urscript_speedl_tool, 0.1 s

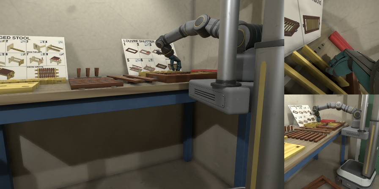R 222 58 1263, 1 100 4, 94 -2 34, 2, tips 13 32 104, 17 46 106, 4 47 105. Base. Camera 893, 0 17 99, 100 2 0

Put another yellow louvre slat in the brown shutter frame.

speedl(in_tool([-0.008, 0.005, -0.010, 0.00, 0.00, 0.00]), a=5)
rq_move(255)
set_thumb([0.000, 0.000, 0.000])
set_index([0.000, 0.000, 0.000])
set_middle([0.000, 0.000, 0.000])
set_base([0.000, 0.000, 0.00])
